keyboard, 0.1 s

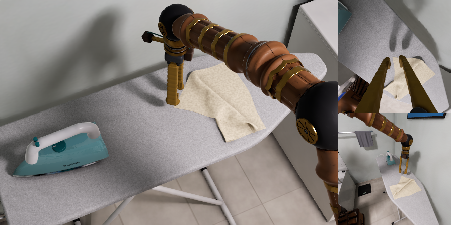R 24 1430 963, 0 100 0, 25 0 97, 36. Camera 2385, 0 85 53, 100 0 0

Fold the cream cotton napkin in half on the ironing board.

> d5 f11 w2
